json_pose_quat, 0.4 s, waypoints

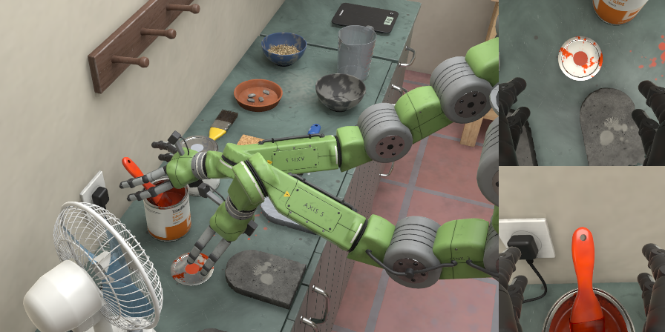R 814 55 175, 93 0 -38, 0 -100 0, 126, tips 18 -74 147, 18 73 147, -18 74 147, -18 -74 147. L 585 166 133, 37 -8 -93, -22 -98 0, 121, tips 18 69 147, 18 -68 147, -18 -69 147, -18 69 147. Camera 197 976 1133, 28 -70 -66, -93 -36 0
{"right": {"position": [0.814, 0.055, 0.175], "rotation": [0.000, 0.829, 0.000, 0.559], "gripper": 0.126, "thumb": [0.018, -0.074, 0.147], "index": [0.018, 0.073, 0.147], "middle": [-0.018, 0.074, 0.147], "ring": [-0.018, -0.074, 0.147]}, "left": {"position": [0.585, 0.166, 0.133], "rotation": [0.023, 0.976, -0.106, 0.190], "gripper": 0.121, "thumb": [0.018, 0.069, 0.147], "index": [0.018, -0.068, 0.147], "middle": [-0.018, -0.069, 0.147], "ring": [-0.018, 0.069, 0.147]}}

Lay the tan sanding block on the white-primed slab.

{"right": {"position": [0.810, 0.055, 0.177], "thumb": [0.018, -0.072, 0.147], "index": [0.018, 0.072, 0.147], "middle": [-0.018, 0.072, 0.147], "ring": [-0.018, -0.072, 0.147]}, "left": {"position": [0.585, 0.167, 0.133], "thumb": [0.018, 0.068, 0.147], "index": [0.018, -0.069, 0.147], "middle": [-0.018, -0.068, 0.147]}}
